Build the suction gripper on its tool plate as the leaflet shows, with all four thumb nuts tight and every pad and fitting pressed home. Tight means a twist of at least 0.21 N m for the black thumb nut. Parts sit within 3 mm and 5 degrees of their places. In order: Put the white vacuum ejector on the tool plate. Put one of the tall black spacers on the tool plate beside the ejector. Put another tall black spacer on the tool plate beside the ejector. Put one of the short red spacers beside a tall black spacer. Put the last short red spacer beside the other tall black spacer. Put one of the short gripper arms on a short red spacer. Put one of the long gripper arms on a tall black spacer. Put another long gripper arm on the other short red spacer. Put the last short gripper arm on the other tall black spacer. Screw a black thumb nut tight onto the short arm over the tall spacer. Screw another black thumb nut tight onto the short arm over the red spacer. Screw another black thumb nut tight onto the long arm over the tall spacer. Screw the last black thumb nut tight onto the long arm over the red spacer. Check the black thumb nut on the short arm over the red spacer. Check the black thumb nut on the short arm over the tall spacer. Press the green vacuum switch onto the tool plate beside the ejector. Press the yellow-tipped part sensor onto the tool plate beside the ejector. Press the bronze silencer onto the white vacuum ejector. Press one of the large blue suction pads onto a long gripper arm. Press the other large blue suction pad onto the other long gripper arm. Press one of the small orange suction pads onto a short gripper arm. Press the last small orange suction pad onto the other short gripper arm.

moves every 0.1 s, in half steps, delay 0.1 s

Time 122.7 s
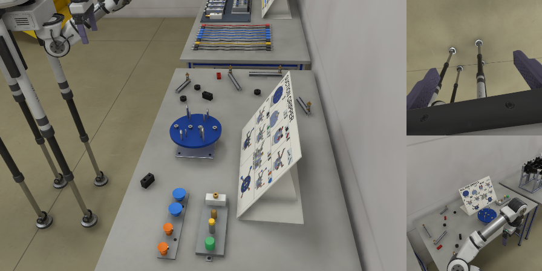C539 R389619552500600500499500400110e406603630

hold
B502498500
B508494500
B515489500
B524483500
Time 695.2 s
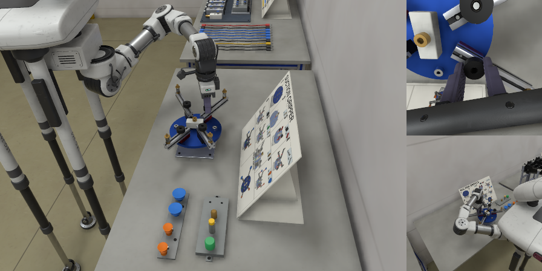C539 R496674504499600500491500600027e457619586

R502500500500540500500
R500500500500540500500
R500500500500538500500
R501500498500538500500
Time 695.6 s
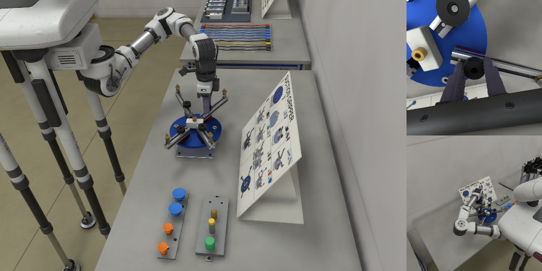C539 R496674504499600500519500598027e458622586

R501500498500540500500
R501500498500540500500
R501500498500540500500
R501500498500538500500
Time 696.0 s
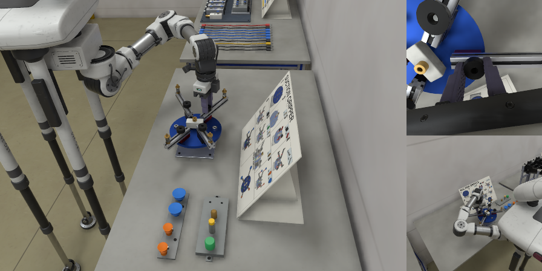C539 R496674504499600500548500588027e460625586

R500500498500538500500
R500500498500538500500
R500500498500540500500
R500500498500540500500
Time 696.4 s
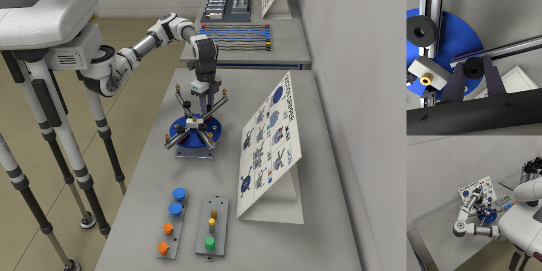C539 R496674504499600500570500572027e461628586

R500500498500540500500
R500500498500538500500
R500500498500538500500e500500500
R500500498500540500500e494484500
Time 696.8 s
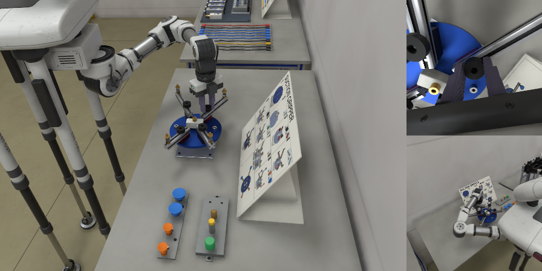C539 R496674504499600501587500550027e461630586

R500500498500540500500
R500498500500540500500
R500498500500540500500
R500500498500538500500
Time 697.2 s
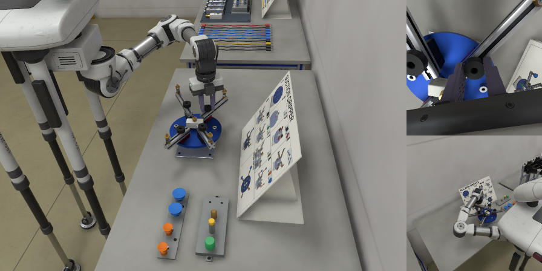C539 R496674504499600501596501527027e461629586

R500500498500538500500
R500500498500540500500e498492500
R500500498500540500500e492476502
R500500498500538500500
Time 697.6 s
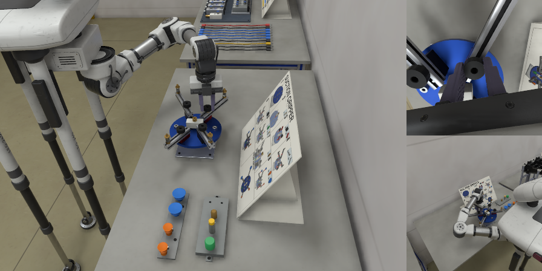C539 R496674504499600501600501500027e461630586

R500500500500538500500
R500500500500540500500
R500500500500540500500
R500500498498540500500
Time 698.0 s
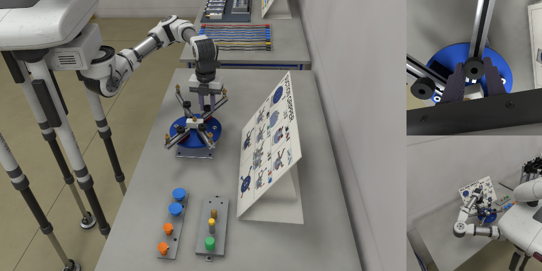C539 R496674504500600501596501473027e461629586

R500500498498538500500
R500500498500538500500e498490500
R500500498500540500500e492474500
R501500498500540500500
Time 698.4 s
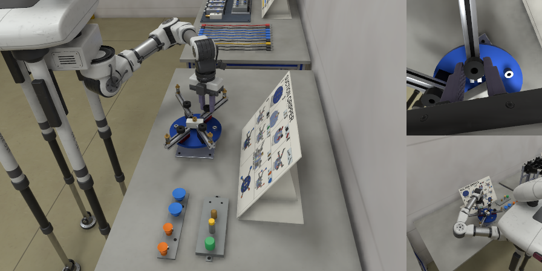C539 R496674504500600501583500445027e461629586

R501500498500538500500
R501500498500528500500
R500500498500520500500
R500500498500514500500
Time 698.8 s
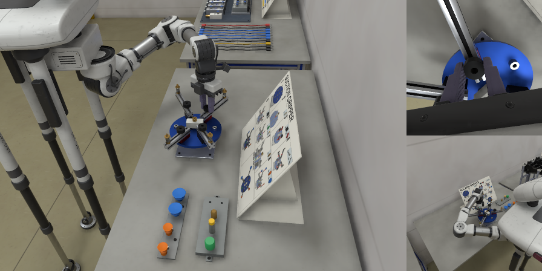C539 R496674504500600501569501428027e461629586

R500500498500514500500
R500500498500514500500
R500500498500512500500
R500500498500512500500
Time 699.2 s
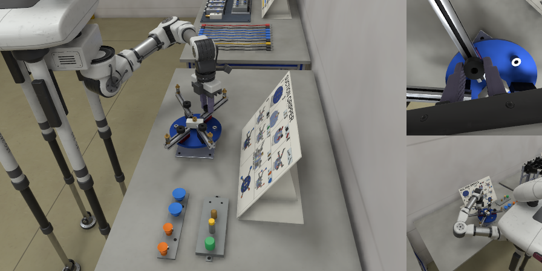C539 R496674504500600501562501421027e461630586

R500500498500514500500
R500500498500514500500
R500500498500514500500
R500500498500514500500
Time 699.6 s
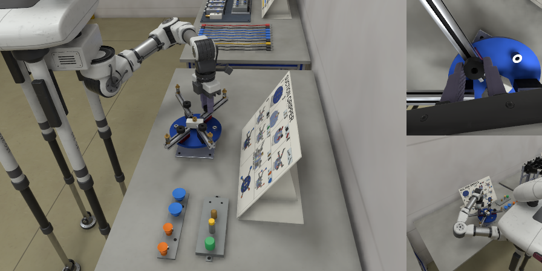C539 R496674504500600501555501416027e462631586

R500500498500514500500
R500500498500512500500e498494500
R500500498500512500500
R500500498500514500500e496486501
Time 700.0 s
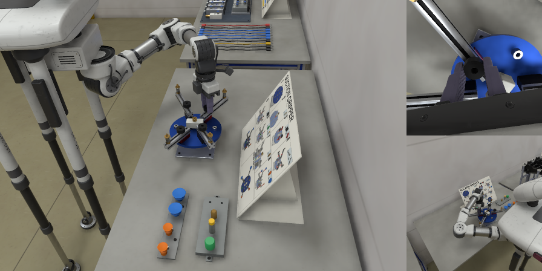C539 R496674504500600501547501412027e462631586

R500500498500514500500
R500500498500514500500e496486501
R500500498500514500500
R500500498498514500500e496492501
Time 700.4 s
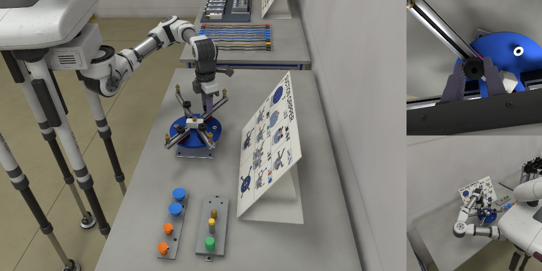C539 R496674504501600501538501408027e461629586

R500500498498514500500
R500500498500514500500
R500500498500514500500
R501500498500512500500
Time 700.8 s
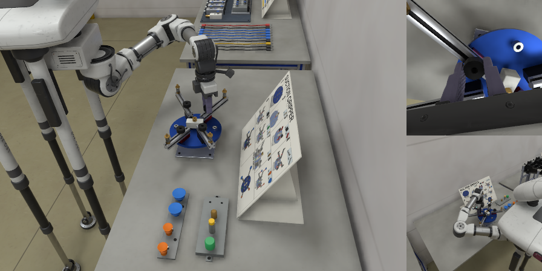C539 R496674504500600501530500404027e461628586

R501500498500512500500
R501500498500514500500
R500500498500514500500
R500500498500514500500
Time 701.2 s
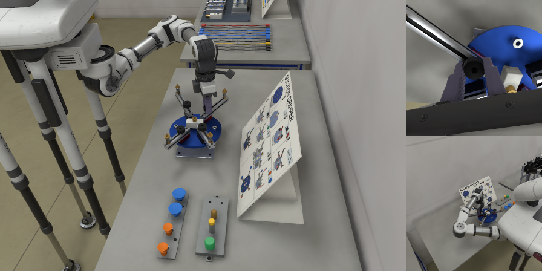C539 R496674504501600501521501402027e461629586

R500500498500514500500
R500500498500514500500
R500500498500514500500
R500500498500514500500
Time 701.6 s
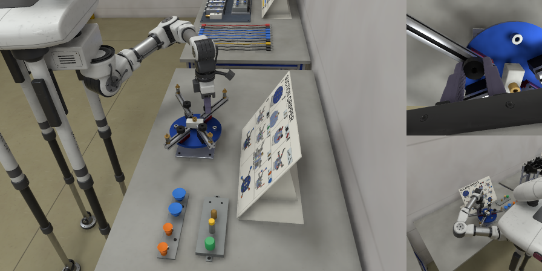C539 R496674504501600501511501401027e461630586

R500500498500514500500
R500500498500514500500
R500500498500514500500
R500500498500514500500e498494500
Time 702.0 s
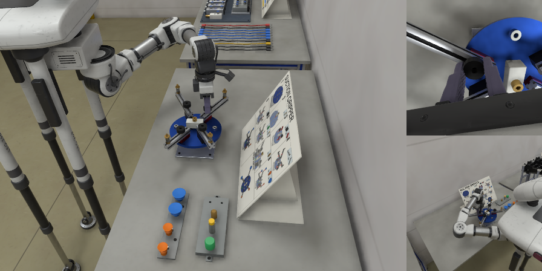C539 R496674504501600501503501400027e462631586

R500500498500514500500
R500500498500514500500e496486499
R500500498500514500500
R500500498500514500500e496486499
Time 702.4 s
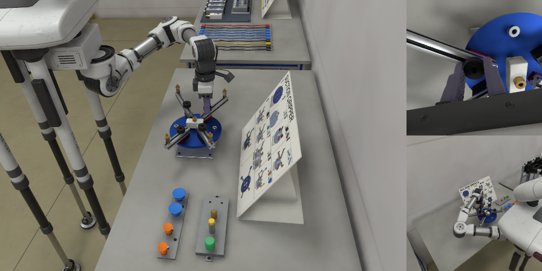C539 R496674504501600501494501400027e461629586

R500500498500514500500
R500500498500514500500
R500500498500514500500
R500500498500514500500
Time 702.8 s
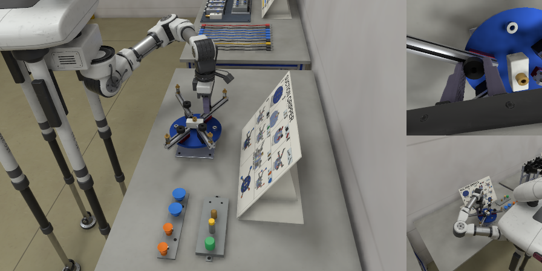C539 R496674504501600501485501401027e460628586

R500500498500514500500
R500500500500498500500
R500500500500494500500
hold
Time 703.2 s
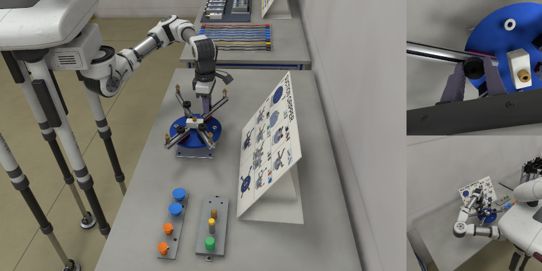C539 R496674504501600500479501402027e461629586

hold
hold
R500500500500498500519
hold
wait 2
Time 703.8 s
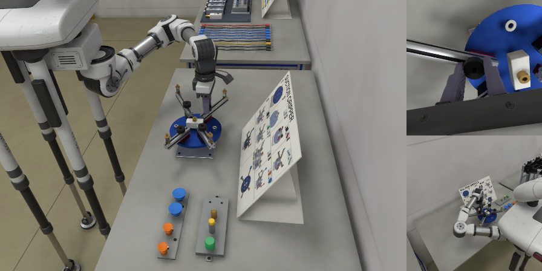C539 R496674504501600500481501402029e461629586

hold
hold
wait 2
R502480500
R501460496
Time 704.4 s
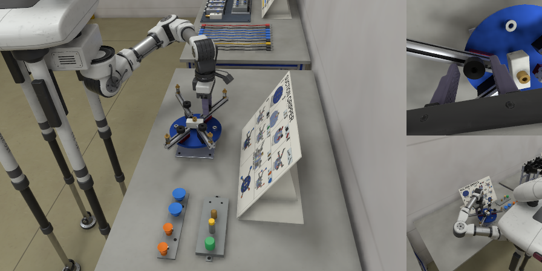C539 R496674504501600500481501402046e461629586

R490448484500492500500
R476452471500482500500
R466472457500474500500
R461492446500468500500
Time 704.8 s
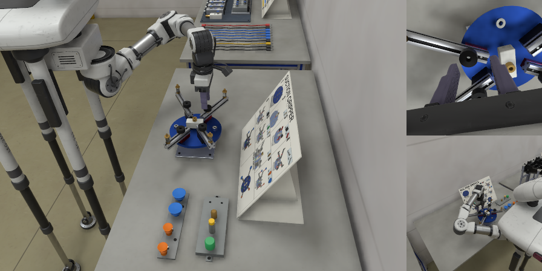C539 R493664500501600501489501401046e462621582

R458500441500466500500
R456498441500466500500
R456496441498466500500
R456498441498466500500e530492457
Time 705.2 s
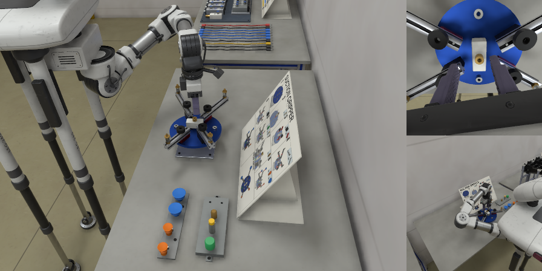C539 R484663488501600501513501401046e465614574

R457500443500466500500
R458502449500468502500e532502457
R467516459500474500500e534518464
R478534471498482500500
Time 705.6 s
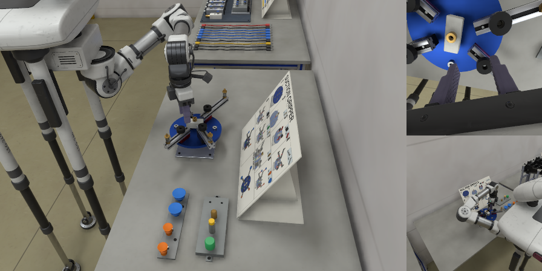C539 R476663478501600502534501406046e470613567

R490538484
R497532495
R498524499500500500500
R500518502
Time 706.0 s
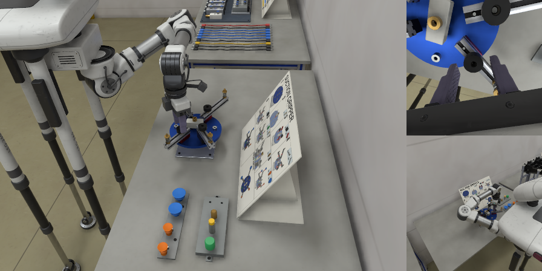C539 R473670474500600501541501409046e474617564

R500512502
R500508500
R500506500
R500504500
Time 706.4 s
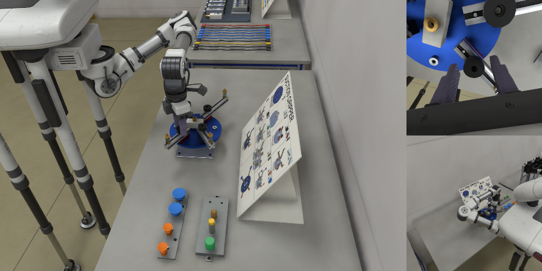C539 R473673474501600501541501409046e475618564

hold
R500502500
hold
hold
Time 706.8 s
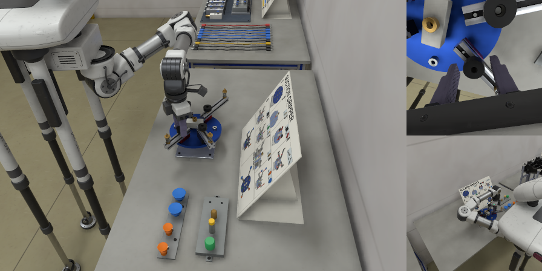C539 R473674474501600501541501409046e475618564

R500500500498500500492
R500500500498500500460
R500500500498500500460
R500500500500500500460
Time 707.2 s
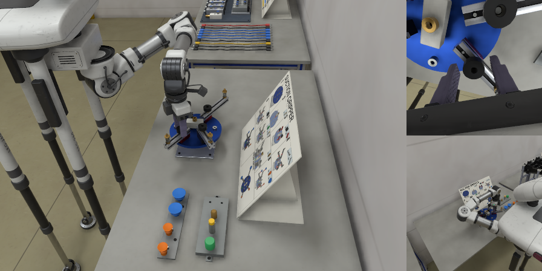C539 R473674474500600500541500409046e475618564

hold
R500500500500500500466
hold
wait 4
R500498500500506500500
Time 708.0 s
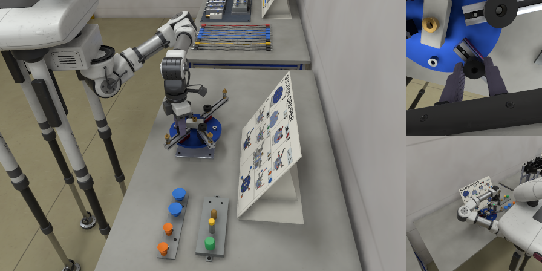C539 R473674474500600500541500409029e475618565

R500498498500514500500
R500498498500520500500
R500500500500522500500
R500500500500516500500
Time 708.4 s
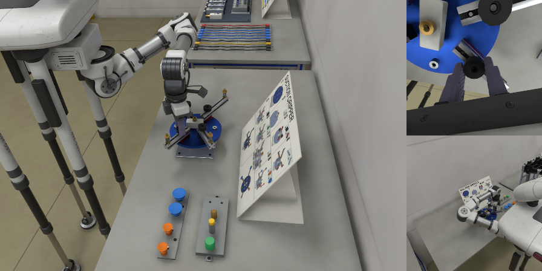C539 R473674474500600500533500406029e475619564

R500500500500512500500
R500500500500508500500
R500500500500508500500
R500500500500508500500
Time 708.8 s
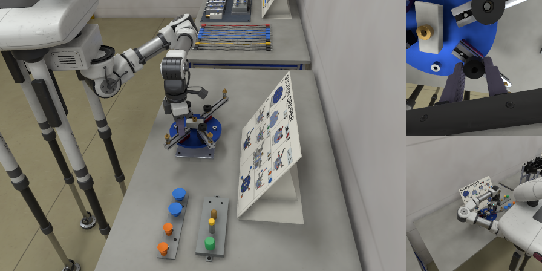C539 R473674474500600500526500403029e476621564

R498500500500508500500
R498500500500512500500
R500500500500518500500
R500500500500520500500
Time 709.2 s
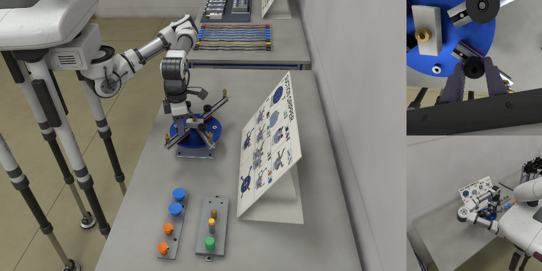C539 R473674474500600500519500402029e476621564

R500500502500520500500
R500500502500520500500
R499500502500520500500
R498500500500520500500
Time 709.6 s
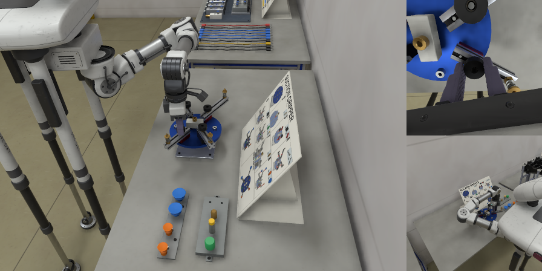C539 R473674474500600500505500400027e477623564

R498500500500520500500
R498500500500516500500
R498500500500512500500
R498500500500508500500
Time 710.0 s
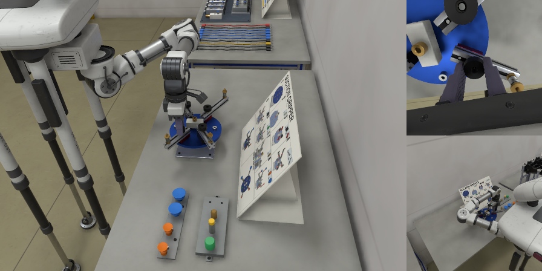C539 R473674474500600500494500400027e477625564

R500500500500498500500
hold
hold
hold
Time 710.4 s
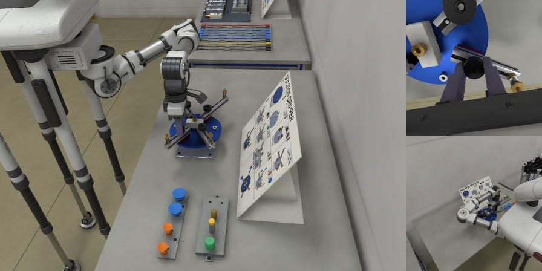C539 R473674474500600500493500400027e477625564

hold
R500500500500498500519
hold
hold
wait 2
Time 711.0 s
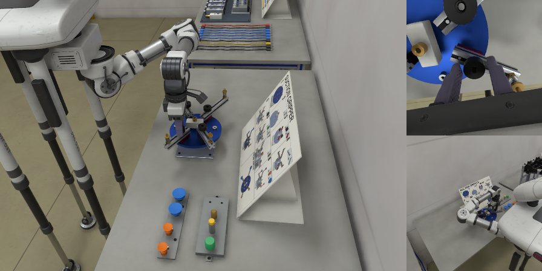C539 R473674474500600500494500400045e477625564

hold
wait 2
R500478500
R502456500
R512444499500490500500
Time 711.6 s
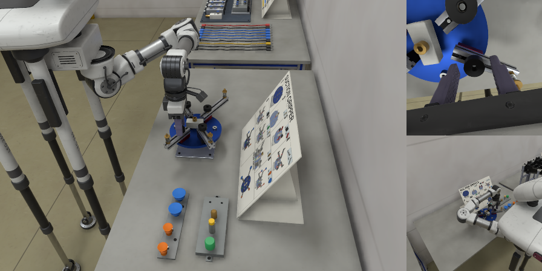C539 R473669474500600500494500400046e477623564

R524446498500480500500
R540464494500472500500
R549486492500466500500
R554498492500464500500
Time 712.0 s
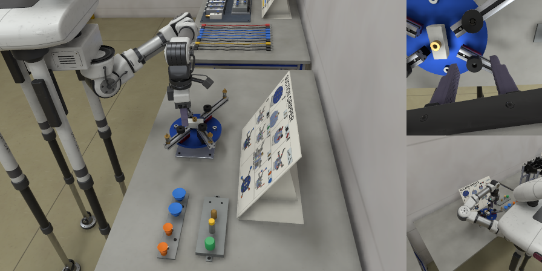C539 R479662473500600500509500400046e476619563

R553502497500464500500
R545510499500470500500
R537520499500476500500
R522528498500486500500
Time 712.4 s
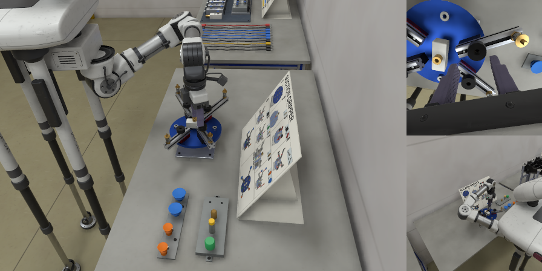C539 R489663473500600500532500405046e476617561

R508530500500494498500
R500526500
R500516500
R502512500
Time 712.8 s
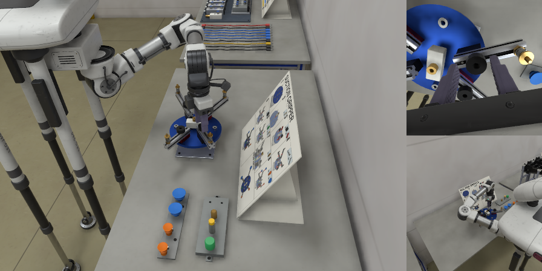C539 R491669473500600500537500407046e477619561

R502510500
hold
R500504498
hold
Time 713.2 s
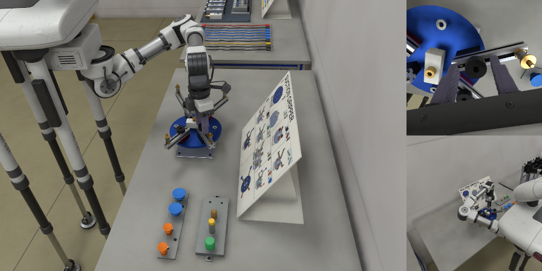C539 R492670472501600500537500407046e477620562

hold
hold
R501500498500500502492
R503500497500500502460
R501500498500500500460
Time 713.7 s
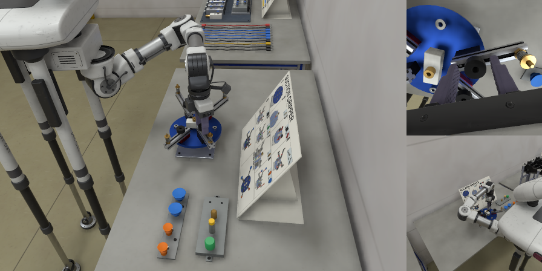C539 R492670472500600500537500407046e477620561

R500500500500500500460
R500498500500500500461
hold
hold
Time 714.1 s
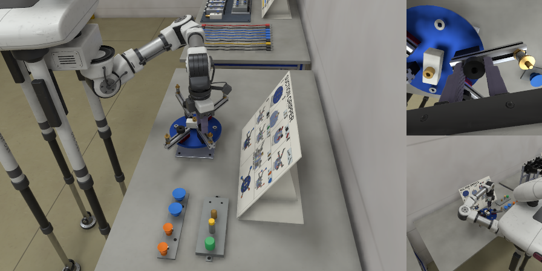C539 R492670472500600500537500407029e478621561

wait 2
R501500498500508500500
R501498498500516500500
R502498500500520500500
R502498500500520500500
R501498498500516500500
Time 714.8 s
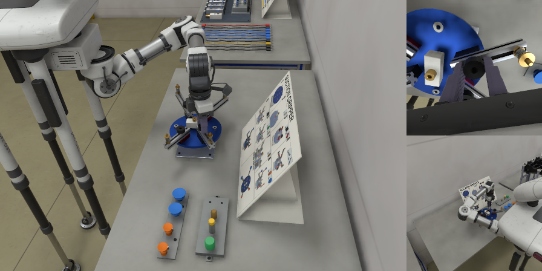C539 R492670472500600501529501404029e478621561

R501498498500510500500
R501498498500508498500
R501498498500508498500
R501498498500508500500
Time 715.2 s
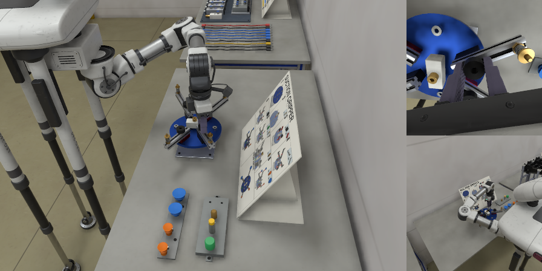C539 R492670472500600501521501402029e478622560

R501498498498508500500
R501498498498512500500
R501498498500516498500
R501498498500520498500
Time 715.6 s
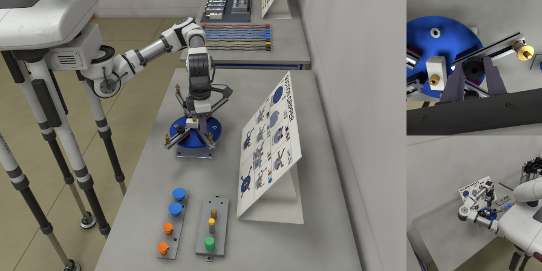C539 R492670472499600500515500401028e479623560

R501498498500520500500
R501498498500520500500
R501498498500520500500
R500500500500500500500
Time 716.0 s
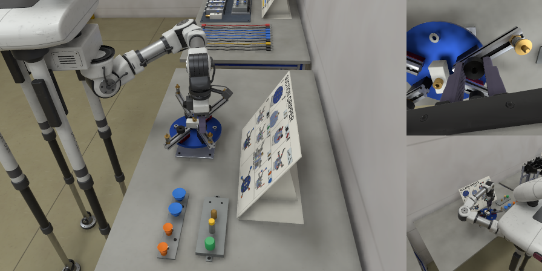C539 R492670472500600501502501400027e479624560

hold
hold
hold
hold
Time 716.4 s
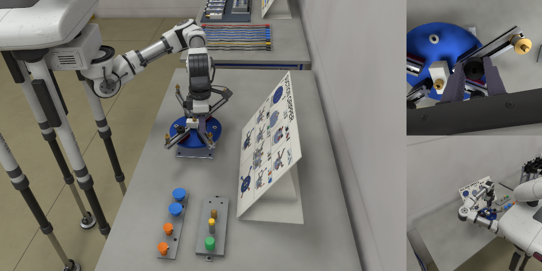C539 R492670472500600501502501400027e479624560

R500500500500498500519
hold
hold
hold
hold
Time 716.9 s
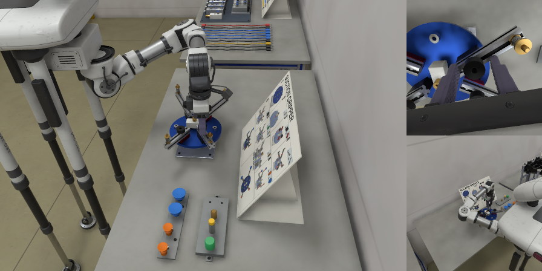C539 R492670472500600501503501400046e479624560

hold
R500478500
R500454498
R500432485500496498500
R500426467500490498500
